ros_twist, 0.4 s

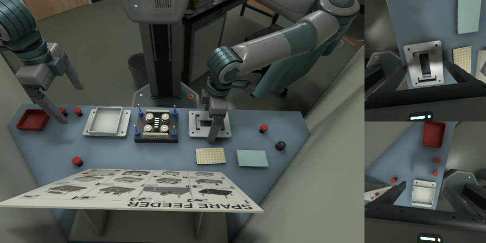R 554 -224 128, 0 1 -100, -100 1 0, 128. L 547 229 23, 0 0 -100, 100 1 0, 128. Base. Camera 921 121 578, -56 1 -83, -1 100 2

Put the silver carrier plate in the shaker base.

right_twist: {linear: {x: 0.000, y: 0.000, z: 0.000}, angular: {x: 0.00, y: 0.00, z: 0.00}}
right_gripper: {position: 0.128}
left_twist: {linear: {x: -0.001, y: 0.002, z: -0.001}, angular: {x: 0.00, y: 0.00, z: 0.00}}
left_gripper: {position: 0.128}
cmd_vel: {linear: {x: 0.000, y: 0.000}, angular: {z: 0.000}}
